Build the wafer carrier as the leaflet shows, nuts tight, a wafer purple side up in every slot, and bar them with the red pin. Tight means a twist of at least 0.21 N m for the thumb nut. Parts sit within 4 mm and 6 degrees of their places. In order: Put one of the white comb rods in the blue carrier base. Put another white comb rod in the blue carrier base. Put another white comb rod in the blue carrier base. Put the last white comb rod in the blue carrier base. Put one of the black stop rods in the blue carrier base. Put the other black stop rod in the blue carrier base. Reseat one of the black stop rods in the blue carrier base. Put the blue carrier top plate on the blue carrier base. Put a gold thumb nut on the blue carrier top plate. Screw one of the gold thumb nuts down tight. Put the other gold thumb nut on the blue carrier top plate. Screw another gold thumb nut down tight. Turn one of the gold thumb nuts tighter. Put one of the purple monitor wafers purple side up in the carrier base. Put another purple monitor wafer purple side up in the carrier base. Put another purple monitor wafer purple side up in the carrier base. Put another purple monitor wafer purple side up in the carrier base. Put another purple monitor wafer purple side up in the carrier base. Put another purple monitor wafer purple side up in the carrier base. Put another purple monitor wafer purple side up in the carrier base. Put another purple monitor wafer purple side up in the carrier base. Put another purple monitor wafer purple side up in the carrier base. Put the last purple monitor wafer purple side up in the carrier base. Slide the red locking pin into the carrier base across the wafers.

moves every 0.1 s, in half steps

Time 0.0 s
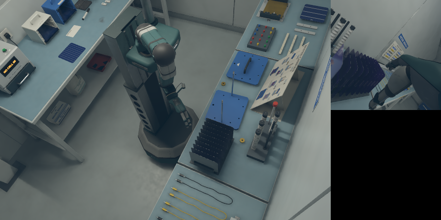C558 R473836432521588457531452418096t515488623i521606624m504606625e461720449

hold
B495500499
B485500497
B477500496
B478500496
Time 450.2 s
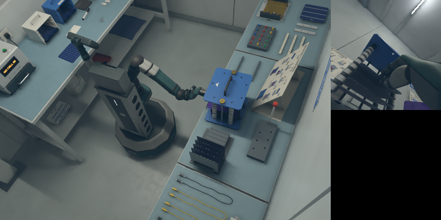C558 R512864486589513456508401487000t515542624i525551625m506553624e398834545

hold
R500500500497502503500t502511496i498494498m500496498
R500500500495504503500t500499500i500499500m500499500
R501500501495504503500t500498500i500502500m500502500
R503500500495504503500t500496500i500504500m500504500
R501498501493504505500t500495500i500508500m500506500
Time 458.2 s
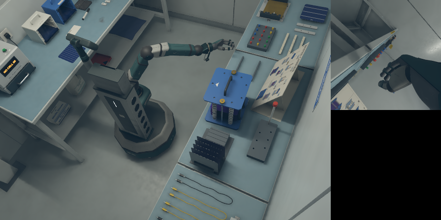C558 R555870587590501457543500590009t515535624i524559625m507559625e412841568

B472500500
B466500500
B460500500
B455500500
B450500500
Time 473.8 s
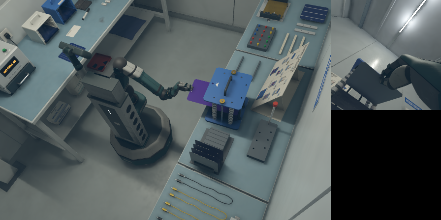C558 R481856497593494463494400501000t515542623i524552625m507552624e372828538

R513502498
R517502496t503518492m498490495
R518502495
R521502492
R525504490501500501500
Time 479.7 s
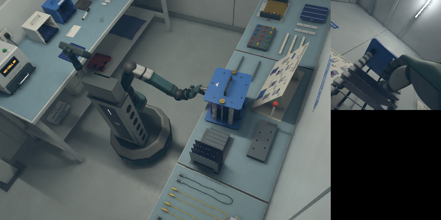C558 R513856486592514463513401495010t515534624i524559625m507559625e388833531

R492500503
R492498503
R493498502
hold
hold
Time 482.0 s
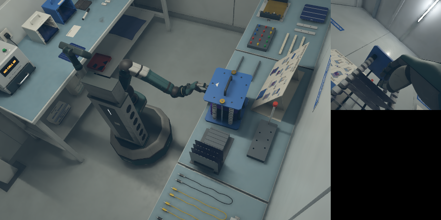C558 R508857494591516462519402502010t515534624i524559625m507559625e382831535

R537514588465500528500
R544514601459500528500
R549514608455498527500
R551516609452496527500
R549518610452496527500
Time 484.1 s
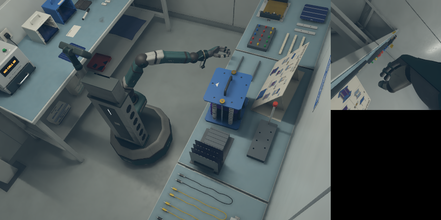C558 R547871574590500457543501590010t515534624i524559625m507559625e404841553

hold
B499500500
B494500500
B487500500
B480500500
B473500500
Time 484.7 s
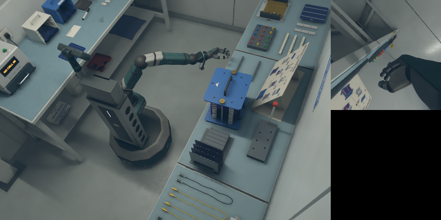C558 R545871571590500457543501590010t515534624i524559625m507559625e402841549

B467500499
B460500499
B454500499
B449500499
B444500499
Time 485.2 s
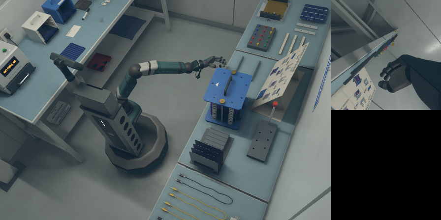C558 R536871550590500457543501590010t515534624i524559625m507559625e393841529

B439500499
B435500499
B432500499
B429500499
B426500499
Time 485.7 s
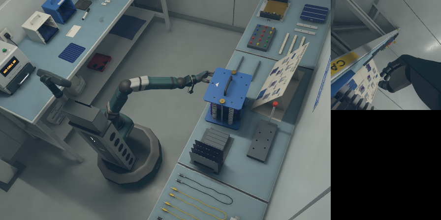C558 R522871518590500457543501590010t515534624i524559625m507559625e379841498

B424500499
B423500499
B423500499
B424500499
B425500499
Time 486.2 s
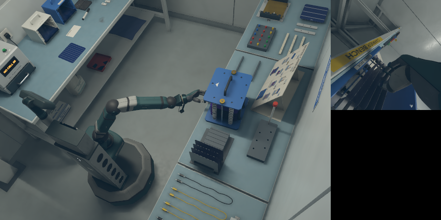C558 R505870482590500456544501590010t515534624i524559625m507559625e362841462

B426500499
B428500499
B431500499
B435500498
B439500499
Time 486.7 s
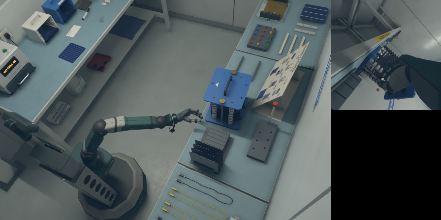C558 R490870448590500456544501590010t515534624i524559625m507559625e347841429

B443500499
B449500499
B454500499
B460500499
B466500500
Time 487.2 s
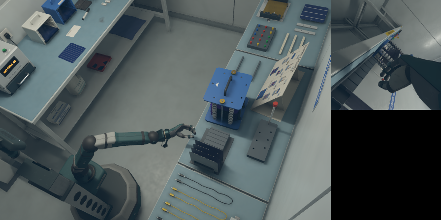C558 R479870424590500456544500590010t515534624i524559625m507559625e336841405

B473500500
B480500500
B487500500
hold
hold
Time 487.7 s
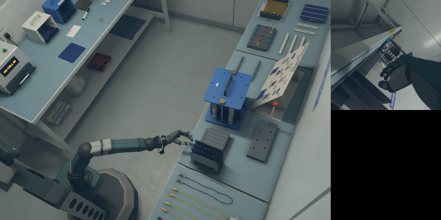C558 R475870415590500456544500590010t515534624i524559625m507559625e332841397

hold
hold
R507498493500502500500
R516498485
R530500476501504501500
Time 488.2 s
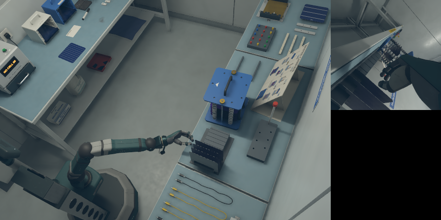C558 R476870414589500455545501589010t515534624i524559625m507559625e333842397

R538500472501506501500
R535500475
R525500484
R512500492
hold
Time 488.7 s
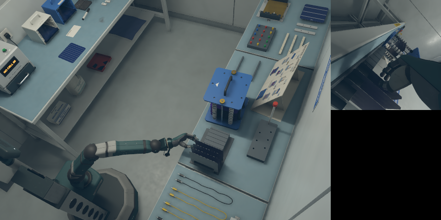C558 R483870409588501452548500588010t515534624i524559625m507559625e339846396

R500498500
Rt500504500i500495500m500495500
R500500500500500500500
R500500500t500504500i499494500m500495500
Rt500504500i499494500m500495500
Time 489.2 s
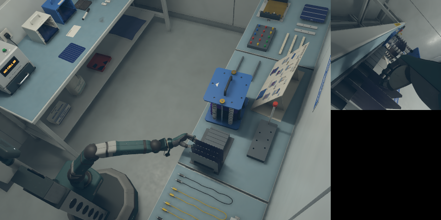C558 R483870409588501452548500588002t515538624i524554626m507555625e339846396

Rt500504500
Rt500502500
Rt500507497i499495498m499496498
Rt501516493i498492496m499493495
Rt502522490i497489495m498490494
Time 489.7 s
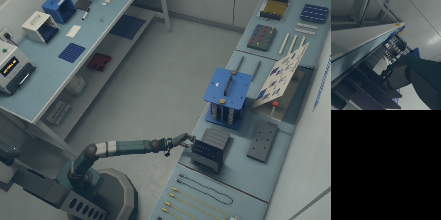C558 R483870409588501452548500588000t515540624i524551625m507551625e339846396

Rm499491495
hold
hold
R500498497
hold
hold
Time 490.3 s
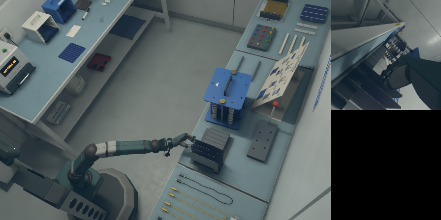C558 R483870409588501452548500588000t515541624i524551625m507551625e339846396

hold
R500486500
R500470500
R497452500500500497500
R492446503
R470454513500498500500
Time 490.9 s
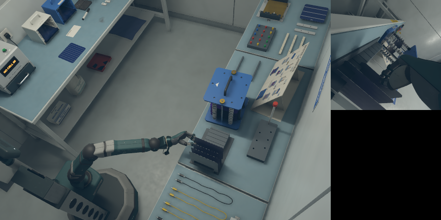C558 R483862409588500452548500588000t515541624i524551625m507551625e337844396

R445470523500496500500
R418484532500494500500
R405492538500492500500
R395492543500490500500
R395494543500490500500
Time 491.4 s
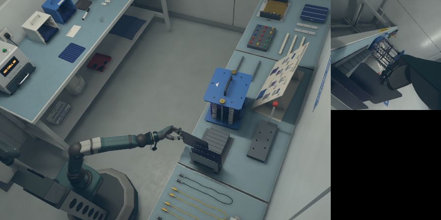C558 R462857418591499458542500591000t515541623i524551625m507551625e319834396

R399494542500490500500
R407496535501490501500
R426496520506494500500
R442498499511498499500
R446498468528502495500
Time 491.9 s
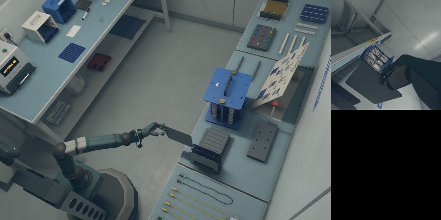C558 R441856425594500465535496593000t515541623i524551625m507551625e300828393

R441494437542508492500t503520492m498490495
R442492414552510490500
R447490403556510488500
R450490397556510485500
R451490392554510484500
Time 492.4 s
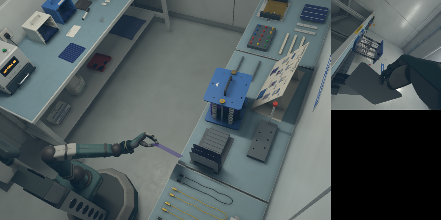C558 R426854405591508460539453579000t515541624i524551625m507551625e286827388

R452490391554510481500
R454490389553510480500
R455492388551508478500
R456492386548508476500
R458492385547508475500
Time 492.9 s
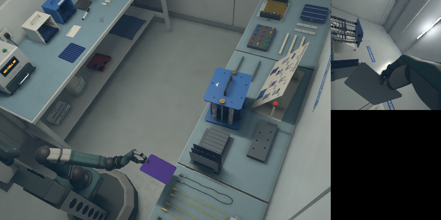C558 R414852382590510459532420550000t515541624i524551625m507551625e278827389

R458494385544506472500
R455496385542504468500
R455498385539504468500
R458498388535502467500
R460500395529502470500
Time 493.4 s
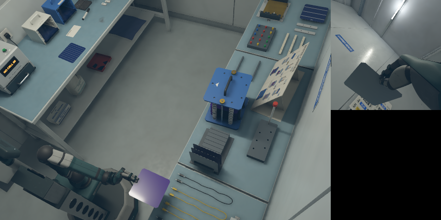C558 R402850352591500459506401513000t515541624i524551625m507551625e282827390

R469502417520502478500
R478500443510502485500
R488500468505502491500
R495500485
R498500493500502500500
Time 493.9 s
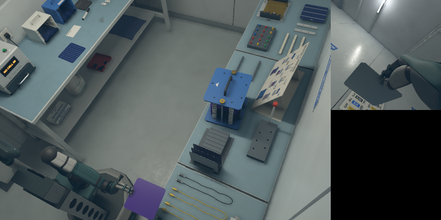C558 R397850341591493458494400502000t515541624i524551625m507551625e287827388

hold
hold
B503500500
B509500500
B516500500
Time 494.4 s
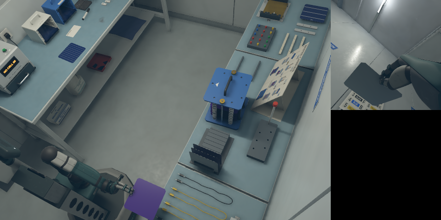C558 R398850341590494457494400503000t515541624i524551625m507551625e287827389

B522500500
B528500500
B535500501
B541500501
B546500501
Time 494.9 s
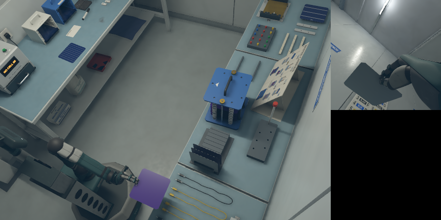C558 R404850356590494458494400503000t515541624i524551625m507551625e294827403

B551500501
B556500501
B560500501
B565500501
Rt504520492i497490496m498489494 B568500501
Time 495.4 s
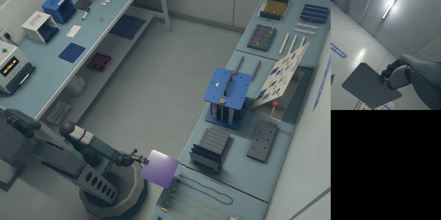C558 R417850382590494458494400503000t515541624i524551625m507551625e307827430

B571500501
B573500501
B575500501
B577500501
B577500501
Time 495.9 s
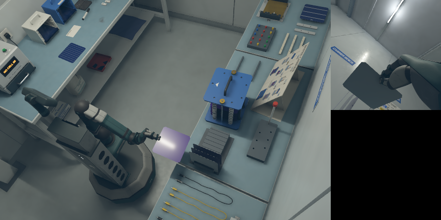C558 R433850417591494458494400503000t516541624i524551626m509551625e323827464

B577500501
B577500501
B576500501
B574500501
Rm496488493 B571500501
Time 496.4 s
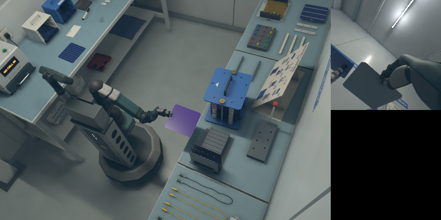C558 R450850454591494458494400503000t516541624i524551626m509551625e340827500

B569500501
B566500501
B562500501
B557500501
B553500501
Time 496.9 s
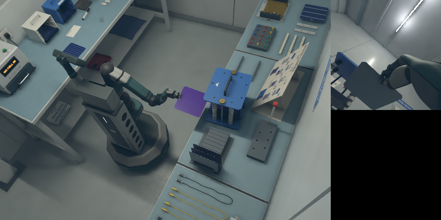C558 R464850484591494459494400503000t516541624i524551626m507551625e354827530

B548500501
B542500501
B537500500
B531500500
B524500500
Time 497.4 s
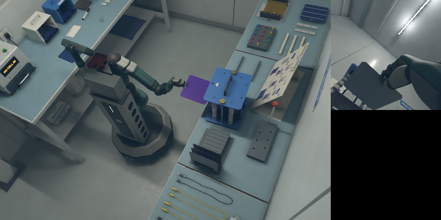C558 R473850504591494459494400503000t516541624i524551626m507551625e363827550

B517500500
B511500500
hold
hold
hold
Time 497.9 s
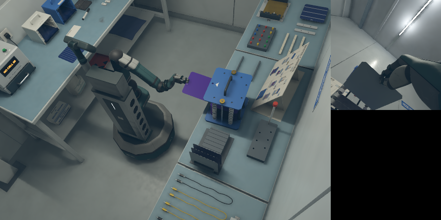C558 R476850508591494459494400502000t516541624i524551626m507551625e365827554

hold
R503500497499502499500
R505500494497502497500
R513502488493504496500
R519504485491508495500
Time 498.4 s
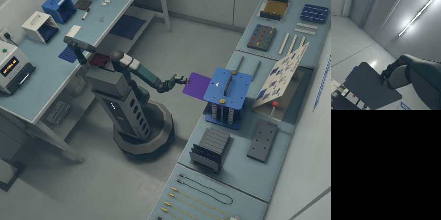C558 R476850507590492458493400504000t516541624i524551626m507551625e368827553

R529504480491508495500t502519492m498489494
R533502481493506496500
R529502485
R518500492
R507500495
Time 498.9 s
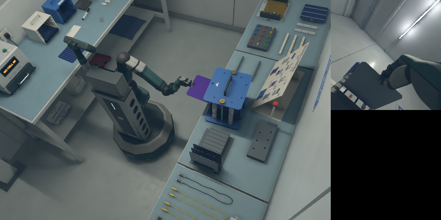C558 R483851503588487454491401511000t516541624i524551626m509551625e377828549

hold
R500500500
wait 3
Rt502519491i498490496m496488493
R500500503
hold
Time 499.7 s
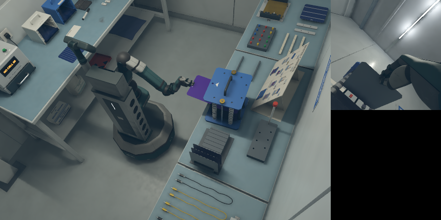C558 R484851502588487454491401511000t516541624i524551626m509551625e377828549

hold
hold
R504500493501498499500i497492497
R509502487503498497500
R513502485503498497500
R515502489
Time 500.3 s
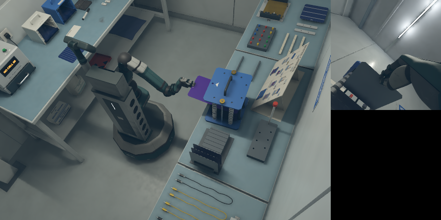C558 R485851501588486455489401509000t516541623i525551626m509551625e379829547

R519500490
R525504487
R530508484503500505500
R533510481506500511500
R537508479508500512500
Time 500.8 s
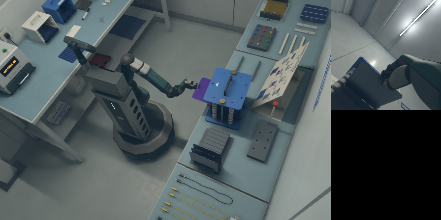C558 R492852497589490455492401507000t516541623i525551626m509551625e384830545

R540508476509498514500
R541506475509500516500
R539502474509500516500t503520492i497491496
R537500477508500515500
R533500481507500514500
